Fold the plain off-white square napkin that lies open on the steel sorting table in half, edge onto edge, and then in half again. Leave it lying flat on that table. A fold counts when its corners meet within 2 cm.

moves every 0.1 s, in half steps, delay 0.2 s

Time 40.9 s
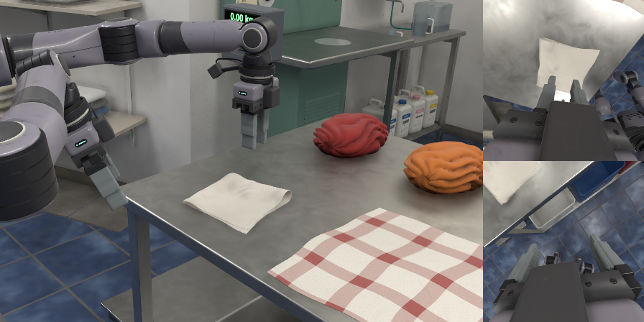C522 R450597458540591513531500405094e441554379 L509597515500600500446500416030e440552535

L503508510502472494540
L503510510500466492540
L505510512500462492540
L505510514502462492538
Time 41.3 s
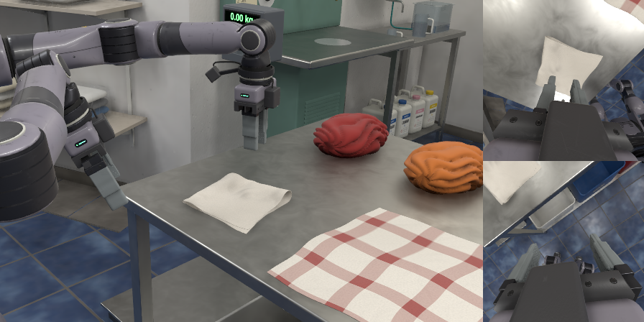C522 R450597457540591514531500405094e441554379 L509598516504600501462503407056e439553538

L505510514502462492500
L503510514502462492500
L503508514503460490500
L503508514501462490500e495494514
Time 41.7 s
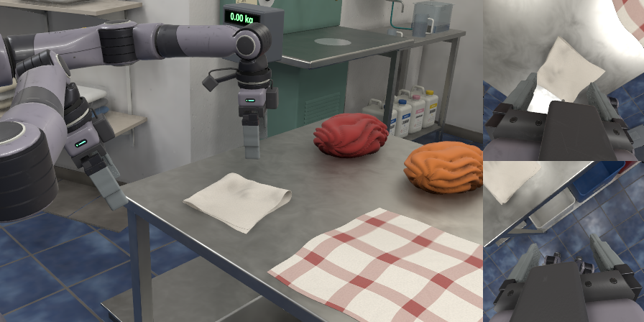C522 R450597458540591513531500405094e441554379 L510601519509599505490506401094e438554541

L503510514500462492500e495496510
L503508514502462492500
L503510512502462492500
L503510516502462492500
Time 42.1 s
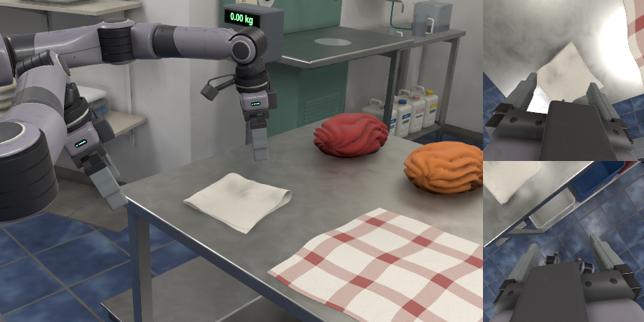C522 R450597458540591513531500405094e441554379 L511602522514599509518507402094e437554543

L503510516502462492500
L503510514503462490500
L503510514501462490500
L503510514500460492500
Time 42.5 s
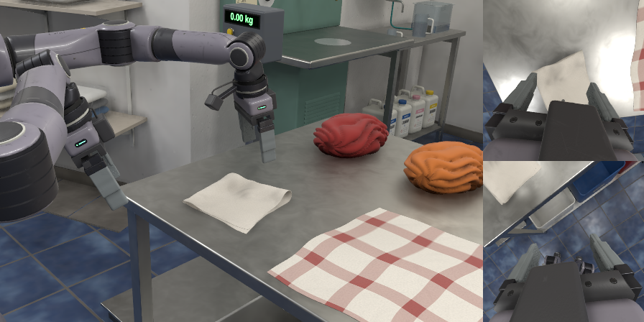C522 R450597458540591513531500405094e441554379 L512604525516598515544506411094e437555544

L503508514502460492500
L503508512502462492500
L503510514502464492500
L501510514502464492500e502496496
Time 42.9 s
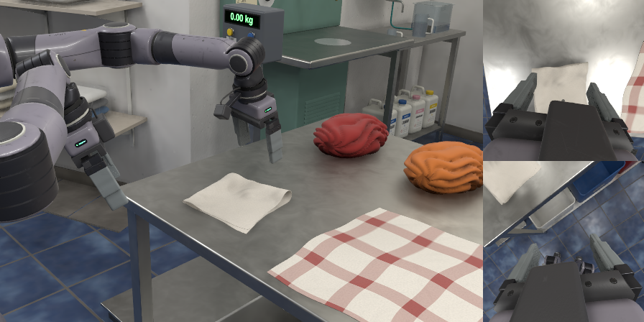C522 R450597457540591513531500405094e441554379 L513606528517596521568503427094e437556544

L501508512502470492500
L501504510500476494500
L500504506500486498500
hold
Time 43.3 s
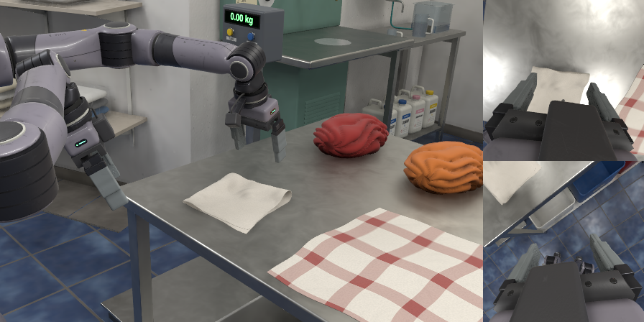C522 R450597457540591513531500405094e441554379 L513608531517595526583500444094e437556544

hold
hold
L496512498500500502471
L490524495500500504500
L484538493502498506500
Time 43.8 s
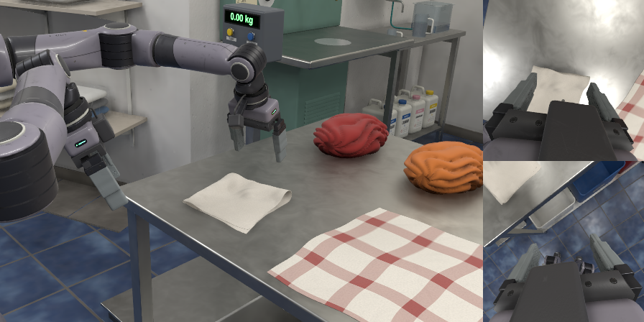C522 R450597458540591513531500405094e441554379 L513608531517595526584500446094e437556543

L482546493502496508500
L484552497502496508500
L490548501502496508500
L498538506
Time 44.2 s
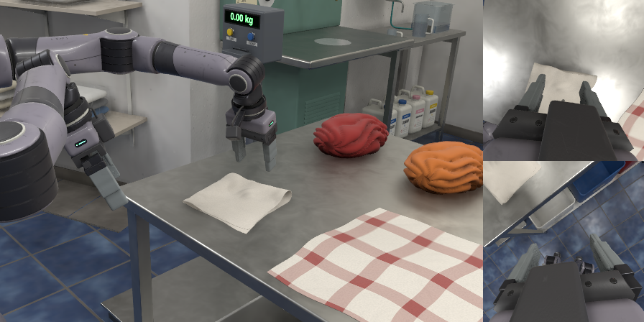C522 R450597458540591513531500405094e441554379 L510616530511596527585505447065e438560543

L502528508500498504500
L505520514
L509514515
L511512515
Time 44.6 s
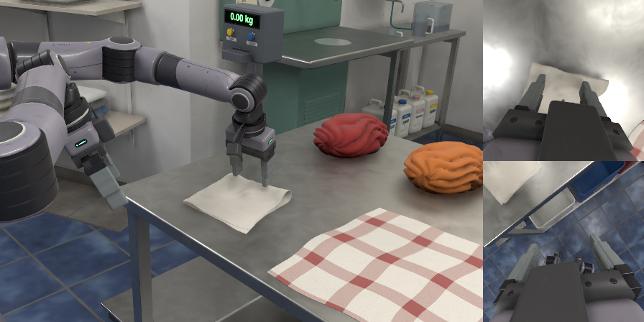C522 R450597458540591513531500405094e441554379 L509624531507596528586508449065e438564541

L511512515
L509510517500502500500
L509508515500504500500
L507508512500506500500
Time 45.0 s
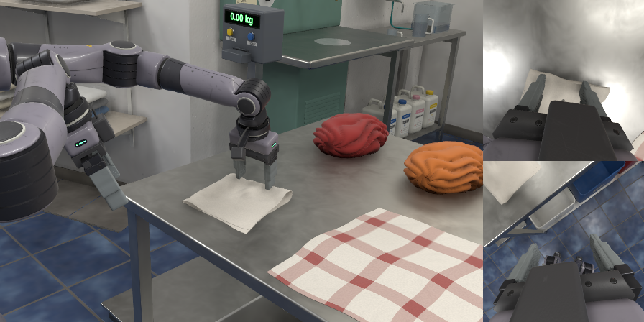C522 R450597458540591513531500405094e441554379 L512627535507596528586508449065e439565539

L507508512500506500500
L509508513502506500500
L509508511
L507508510502504502500
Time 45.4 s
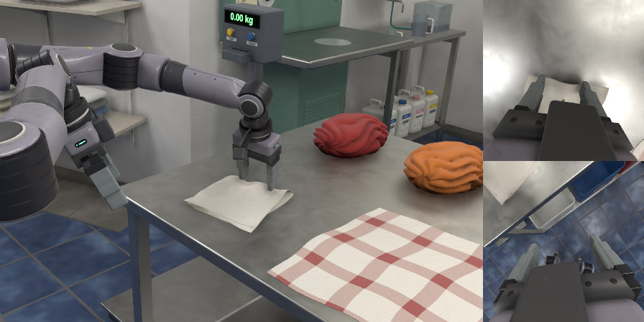C522 R450597458540591513531500405094e441554379 L513628538508596527584509446065e439566538

L505506510
L504504506
hold
hold
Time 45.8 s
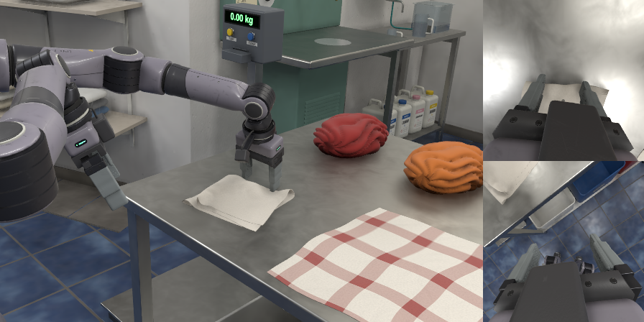C522 R450597458540591513531500405094e441554379 L515630540508596528582510444065e440567536

hold
L500488500500500498500
L502474498498500496500
L502458496498498494500
L503452490498498492500
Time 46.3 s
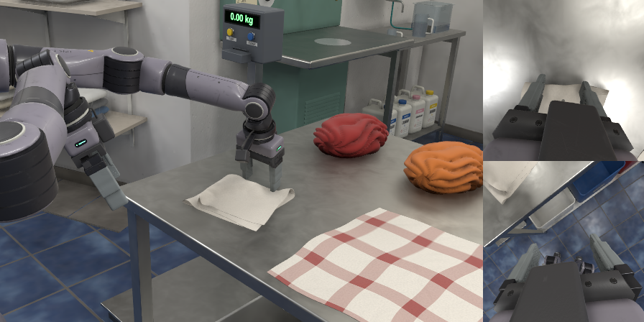C522 R450597458540591513531500405094e441554379 L515628540509596528582509444065e440566537

L505448484498498492500e493466516
L505448480498498492500e495466512
L505456478498498492500e500480506
L503470480498498494500e498490504
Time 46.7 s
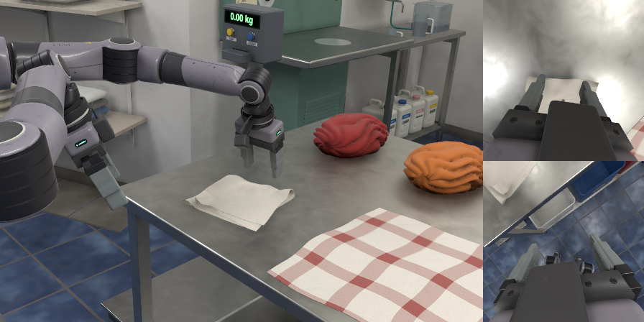C522 R450597458540591513531500405094e441554379 L516618537514595527583504445065e439560541

L501486488e500494500
hold
hold
hold
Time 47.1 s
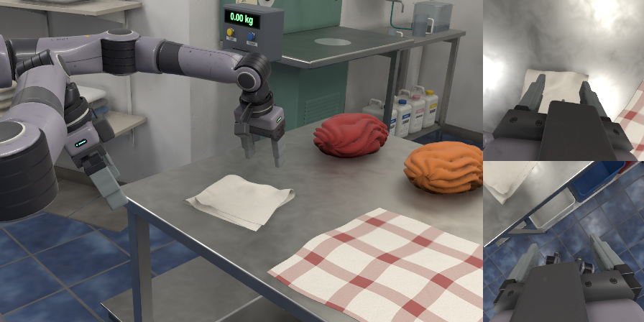C522 R450597458540591513531500405094e441554379 L516613534517595526584500446065e438558541

L499500490494494502512
L495500478488486501500
L492500468482478501500
L490502461480476503500
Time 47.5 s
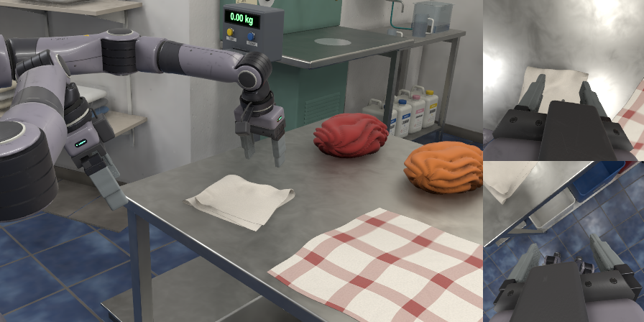C522 R450597458540591513531500405094e441554379 L516613532515596523586499450065e439559540

L490502457478474505500
L490504455478472505500
L490506457476470503500
L490506457476472503500
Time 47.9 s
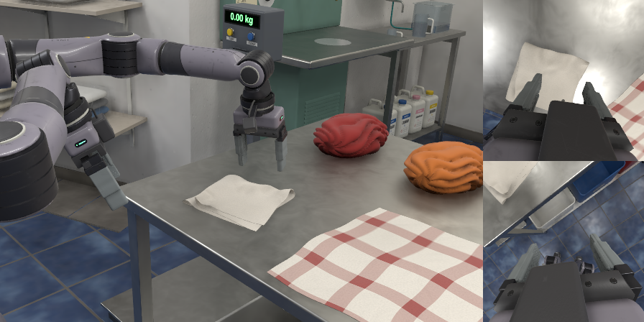C522 R450597457540591513531500405094e441554379 L514613523509599510594494467077e440560538

L490508457478472503500
L490508455478472505500
L490510457476472505500
L492512458476472503500e498510508
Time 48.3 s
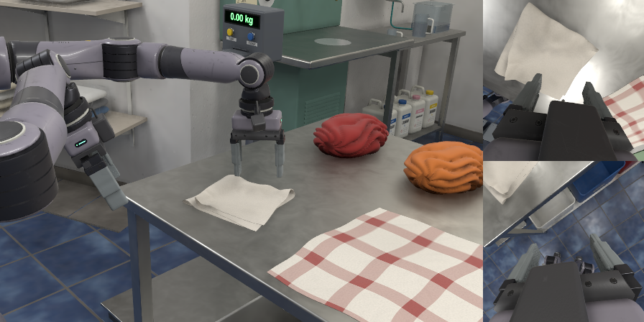C522 R450597457540591513531500405094e441554379 L511615514507600495599493489077e439562539

L492514460478472503500
L492512460478472503500
L492512460476472503500
L494514462478474503500
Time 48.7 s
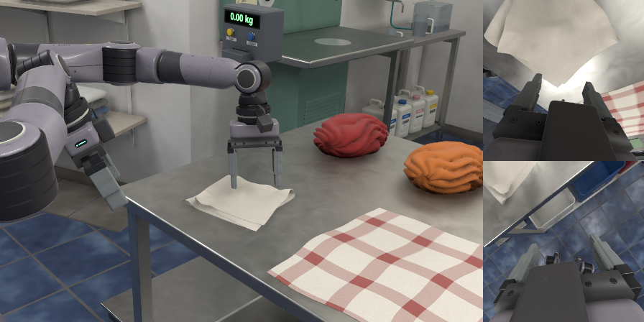C522 R450597457540591513531500405094e441554379 L510617506507598482600495507077e439564540

L496512470482480503500
L495510478486484503500
L499506488
L498502494
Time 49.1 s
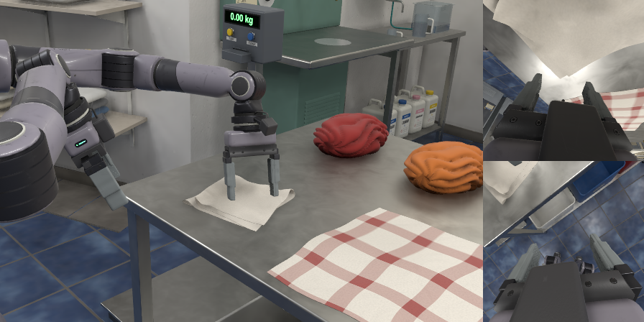C522 R450597458540591513531500405094e441554379 L509620499509594468597500526077e437569543

hold
hold
L496512506500502500513
L492526508
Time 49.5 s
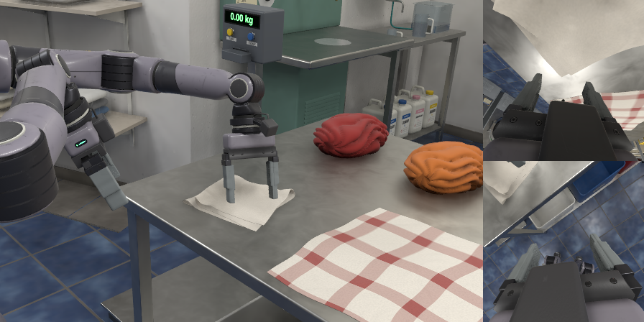C522 R450597457540591513531500405094e441554379 L509620498509594467596500527077e437569543

L492538506500504500500
L494542504500504500500
L498538502500504500500
L500530500
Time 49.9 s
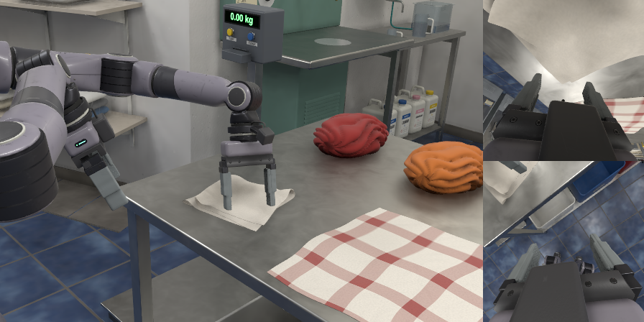C522 R450597458540591513531500405094e441554379 L507627499508594467597500524090e436573544

L500522500
L498518500
hold
hold
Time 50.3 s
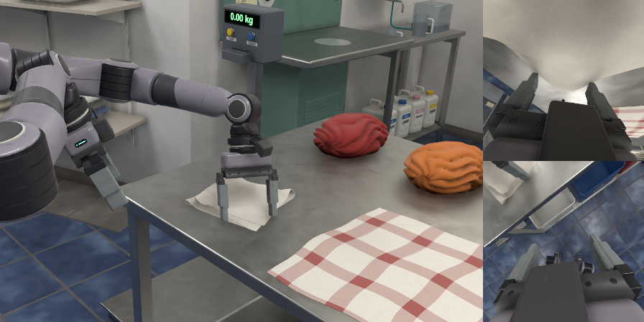C522 R450597457540591513531500405094e441554379 L507631499508594467597500524090e436574543

L498512500500500502495
L498510500500500500500
hold
L500510500500500500495
hold
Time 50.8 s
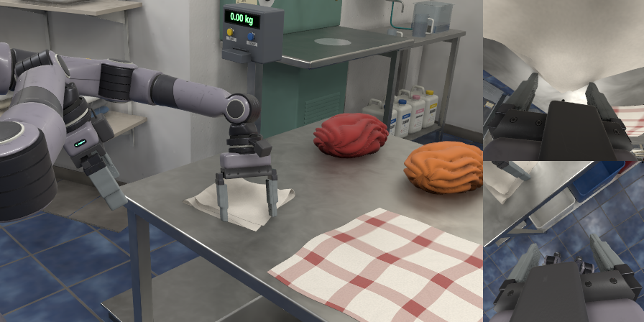C522 R450597457540591513531500405094e441554379 L507631499509594467597499524085e435575544

L498510502502500500495
hold
L498510502500500502497
hold
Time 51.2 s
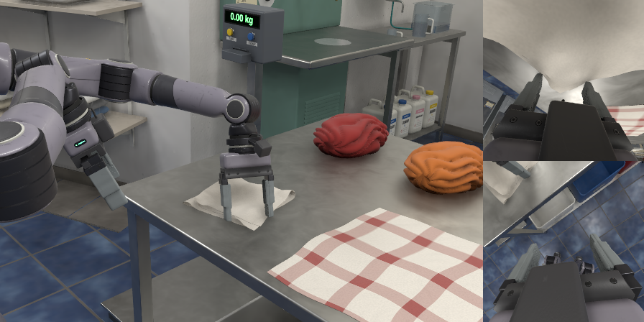C522 R450597457540591514531500405094e441554379 L507631499509594467597499524075e435575544

hold
L500510502502500500500
hold
hold
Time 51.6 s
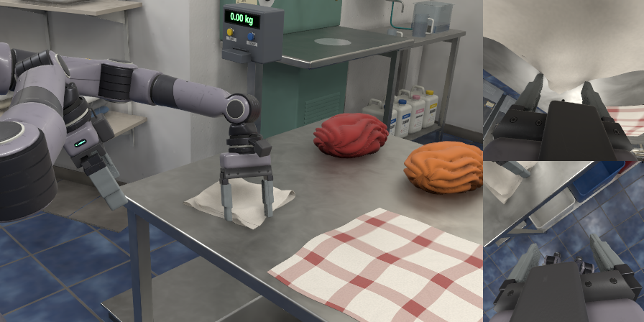C522 R450597457540591513531500405094e441554379 L507631499509594466597499524072e435575544

L500490502500498502500e500486504
L500468502502494502500
L504454502502484500500
L508454504504474502500
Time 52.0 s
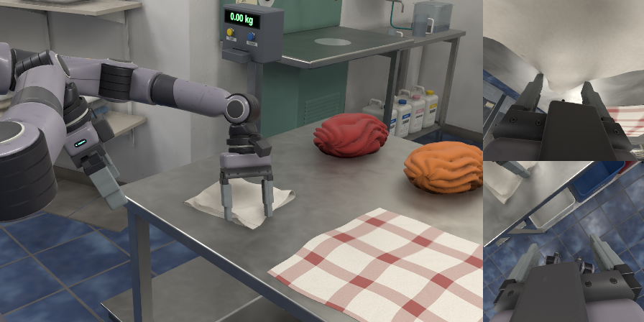C522 R450597458540591513531500405094e441554379 L507630499509594467597500525072e436572544

L514460509504468504500
L521466511504466504500
L529474516504466502500
L535480520504466502500
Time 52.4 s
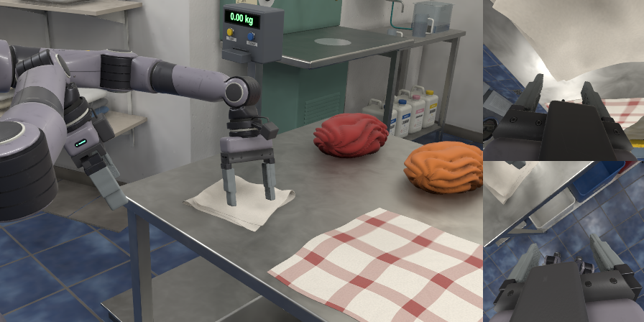C522 R450597458540591513531500405094e441554379 L509621501513595471591500542072e436568544

L539488524506466504500
L539494524506466504500
L539498522506468502500
L537500522504470502500
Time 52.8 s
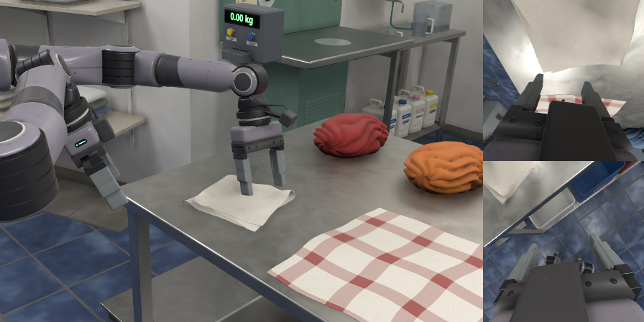C522 R450597458540591513531500405094e441554379 L515617504516596477579501561072e438566540

L531500518504474502500
L523500515504480500500
L514500509502488500500
hold
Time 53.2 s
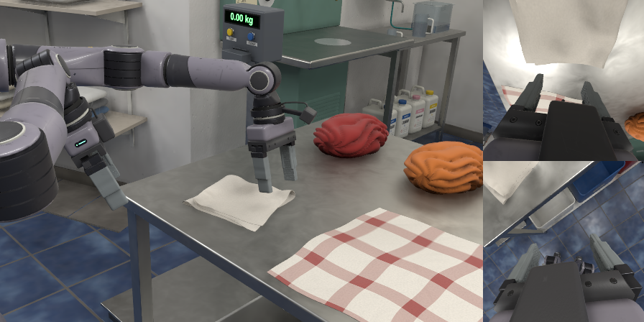C522 R450597458540591513531500405094e441554379 L523617509519597484563500578072e442564530

hold
hold
L482502507
L459506514500498500500
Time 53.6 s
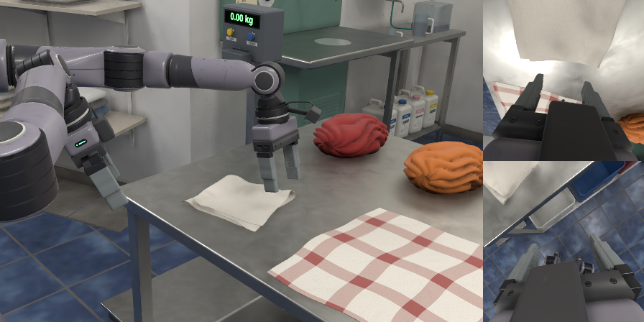C522 R450597458540591513531500405094e441554379 L524617510519597485560500580072e443564529

L435508525500496500500e455502602
L427510524500496500500
L441506519
L463506510
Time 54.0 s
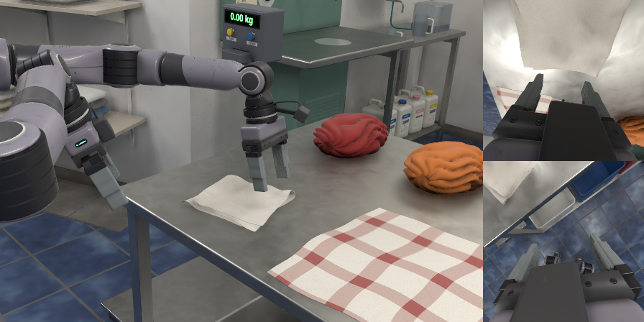C522 R450597458540591513531500405094e441554379 L515618513520597486559499581072e435565547

L478504497e483534515
L480502501e486570503
L481502511500498500500e484580499
L481504515e484564499
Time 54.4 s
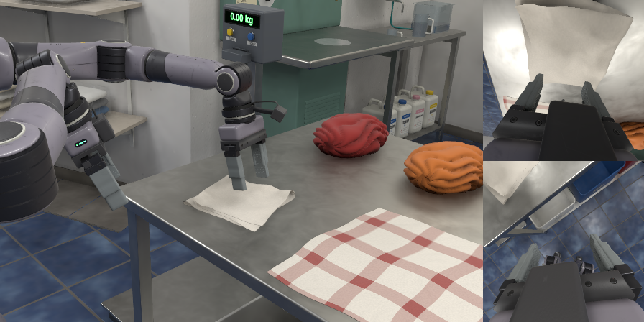C522 R450597458540591514531500405094e441554379 L507619514520597486558500581072e431572552

L481502509500498500500e484548499
L482500507e486540497
L471504511500498500500e480548499
L449508517498496500500e462570502
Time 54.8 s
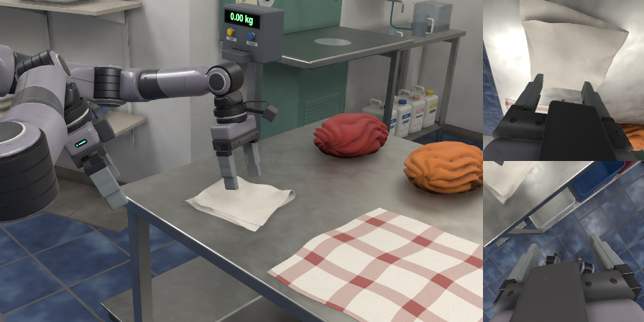C522 R450597458540591514531500405094e441554379 L503619517520597486557500582072e427583552

L435508523e452576503
L439506523500496500500e456562502
L457504516e470540500
L480502507500498502500
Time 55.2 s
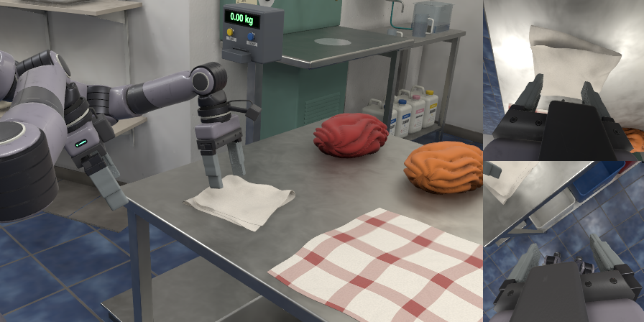C522 R450597458540591513531500405094e441554379 L493621521521597486556500583072e418597553

hold
hold
hold
L504516498500498500500
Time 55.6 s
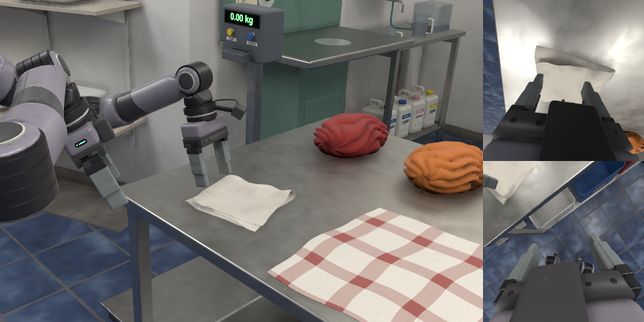C522 R450597458540591513531500405094e441554379 L489621522520597487555500584072e417599553

L506532496
L504536496500498500500
L502528498500498500500
L500520500
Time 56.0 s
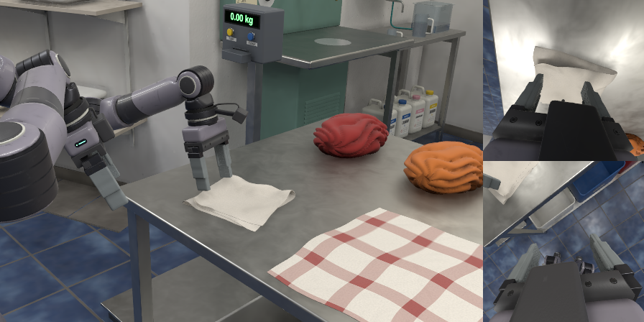C522 R450597458540591513531500405094e441554379 L489624522520597487554500584072e416600552

L498514502500502500500
L494508502500506500500
L492502504500508500500
L492500504500508500500
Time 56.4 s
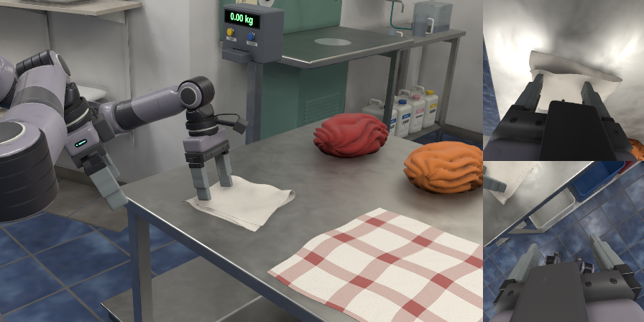C522 R450597458540591513531500405094e441554379 L489629522520597487554500584072e415602552

L494500506500506500500
L496500504500504500500
hold
hold
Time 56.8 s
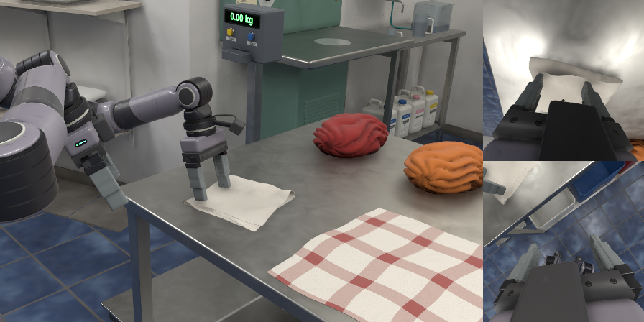C522 R450597458540591513531500405094e441554379 L488629522519597486558500582072e414602553

L502494498500498500500
L504488496500496500500
L510488495500492500500
L514494493500490500500
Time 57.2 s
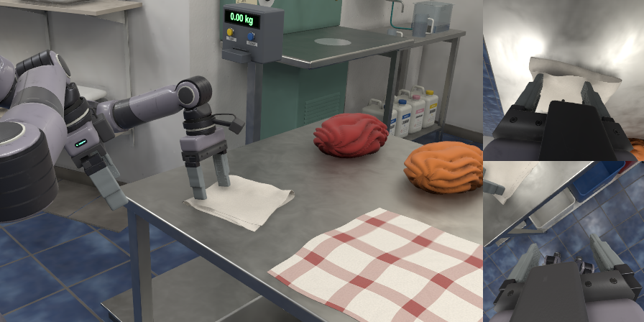C522 R450597458540591513531500405094e441554379 L488628523520597486558500582072e414602553

L512506493
L506514494
L502516498
L500512500
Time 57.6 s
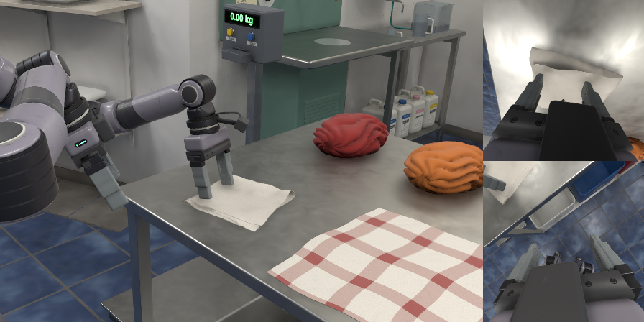C522 R450597458540591513531500405094e441554379 L490629521520597487554500584072e416602551

L496508502500504500500
L494502504500506500500
L492500506500508500500
L492500504500508500500
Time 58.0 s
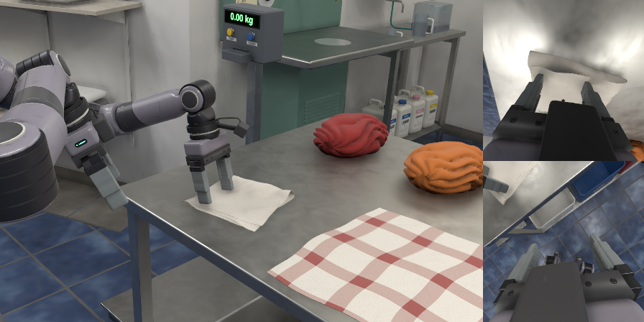C522 R450597458540591513531500405094e441554379 L490630521520597486556500583072e415602551

L494500502500506500500
L498500502
hold
hold
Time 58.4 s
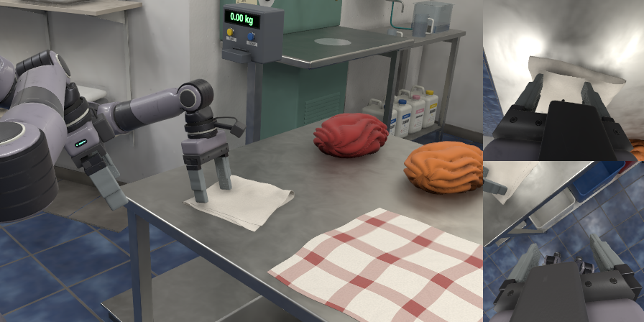C522 R450597458540591513531500405094e441554379 L489630522519597486559500581072e414602552

L500504500
L500506500
L500506500
L498504500500502500500
L496504502500504500500
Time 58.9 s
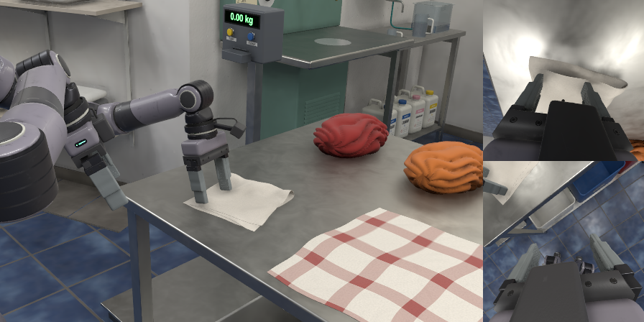C522 R450597457540591513531500405094e441554379 L489631522519597486559500581072e414603552

L496502506500506500500
L496502506500506500500
L496502506500506500500
L496502506500508500500
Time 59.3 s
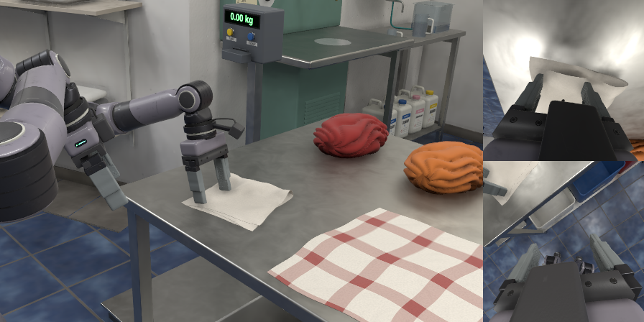C522 R450597457540591513531500405094e441554379 L488631523519597485562500579072e413603553

L496502508500508500500
hold
hold
hold
